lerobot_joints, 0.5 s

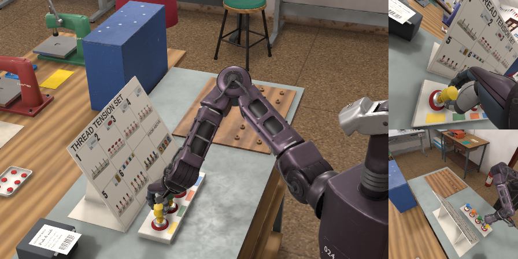R joints 1 119 -28 126 63 -70 125, 323 -472 83, 0 0 -100, 15 -99 0, 24, tips 10 21 104, 20 57 105, 4 56 105, -8 35 47, -18 34 43. Torso joints 607. Base. Camera 860 538 1127, -45 -69 -57, -83 56 -2
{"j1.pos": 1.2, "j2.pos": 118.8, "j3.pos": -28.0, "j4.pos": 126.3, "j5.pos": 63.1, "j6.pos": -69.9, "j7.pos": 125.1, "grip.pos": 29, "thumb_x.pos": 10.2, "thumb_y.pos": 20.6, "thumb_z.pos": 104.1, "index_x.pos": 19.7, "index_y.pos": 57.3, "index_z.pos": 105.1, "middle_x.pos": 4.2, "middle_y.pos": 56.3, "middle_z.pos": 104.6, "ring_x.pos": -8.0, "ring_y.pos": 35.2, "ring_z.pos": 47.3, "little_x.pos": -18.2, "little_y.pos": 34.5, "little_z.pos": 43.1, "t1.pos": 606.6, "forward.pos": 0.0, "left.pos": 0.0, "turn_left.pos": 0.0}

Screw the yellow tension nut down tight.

{"j1.pos": 0.3, "j2.pos": 118.7, "j3.pos": -27.2, "j4.pos": 126.2, "j5.pos": 63.2, "j6.pos": -70.3, "j7.pos": 125.9, "grip.pos": 56, "thumb_x.pos": 12.4, "thumb_y.pos": 10.3, "thumb_z.pos": 104.1, "index_x.pos": 19.7, "index_y.pos": 67.7, "index_z.pos": 105.2, "middle_x.pos": 5.2, "middle_y.pos": 67.9, "middle_z.pos": 104.7, "ring_x.pos": -8.0, "ring_y.pos": 33.5, "ring_z.pos": 51.0, "little_x.pos": -17.4, "little_y.pos": 32.8, "little_z.pos": 47.8, "t1.pos": 607.2, "forward.pos": 0.0, "left.pos": -0.1, "turn_left.pos": 0.0}
